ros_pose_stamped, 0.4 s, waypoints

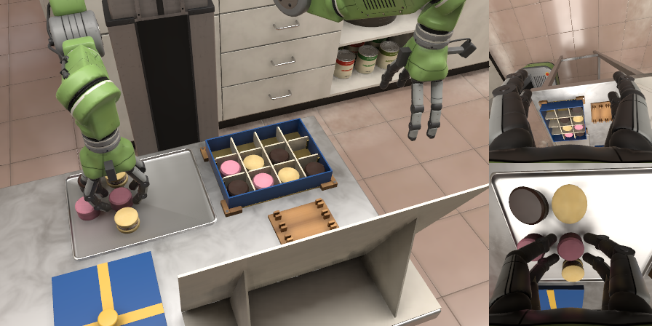R 415 -171 912, 0 0 -100, -5 100 0, 40, tips 18 -28 147, 18 28 146, -18 28 147, -18 -28 146. L 447 400 1035, 0 0 -100, 99 -13 0, 126, tips 19 73 147, 18 -74 146, -18 -74 146, -18 74 146. Base. Camera 1014 -100 1630, -64 19 -75, 28 96 1
right_pose: {position: {x: 0.4151, y: -0.1712, z: 0.9124}, orientation: {x: 0.025, y: -1.000, z: 0.001, w: 0.001}}
right_gripper: {position: 0.0399}
right_thumb: {thumb_x: 0.0184, thumb_y: -0.0281, thumb_z: 0.1469}
right_index: {index_x: 0.0184, index_y: 0.0278, index_z: 0.1465}
right_middle: {middle_x: -0.0184, middle_y: 0.0280, middle_z: 0.1469}
right_ring: {ring_x: -0.0184, ring_y: -0.0275, ring_z: 0.1463}
left_pose: {position: {x: 0.4474, y: 0.4004, z: 1.0347}, orientation: {x: -0.750, y: -0.661, z: 0.000, w: 0.002}}
left_gripper: {position: 0.1261}
left_thumb: {thumb_x: 0.0187, thumb_y: 0.0735, thumb_z: 0.1467}
left_index: {index_x: 0.0184, index_y: -0.0739, index_z: 0.1464}
left_middle: {middle_x: -0.0184, middle_y: -0.0743, middle_z: 0.1463}
left_ring: {ring_x: -0.0184, ring_y: 0.0742, ring_z: 0.1463}
base: {forward: 0.0000, left: 0.0000, turn_left: 0.000}

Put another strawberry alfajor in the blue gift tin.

right_pose: {position: {x: 0.4150, y: -0.1716, z: 0.9116}, orientation: {x: 0.025, y: -1.000, z: 0.001, w: 0.001}}
right_gripper: {position: 0.0245}
right_thumb: {thumb_x: 0.0184, thumb_y: -0.0199, thumb_z: 0.1459}
right_index: {index_x: 0.0184, index_y: 0.0195, index_z: 0.1455}
right_middle: {middle_x: -0.0184, middle_y: 0.0195, middle_z: 0.1454}
right_ring: {ring_x: -0.0184, ring_y: -0.0195, ring_z: 0.1453}
left_pose: {position: {x: 0.4474, y: 0.4005, z: 1.0346}, orientation: {x: -0.750, y: -0.661, z: 0.000, w: 0.001}}
left_index: {index_x: 0.0184, index_y: -0.0736, index_z: 0.1464}
left_middle: {middle_x: -0.0184, middle_y: -0.0745, middle_z: 0.1462}
left_ring: {ring_x: -0.0184, ring_y: 0.0743, ring_z: 0.1461}
base: {forward: -0.0001, left: 0.0000, turn_left: 0.000}
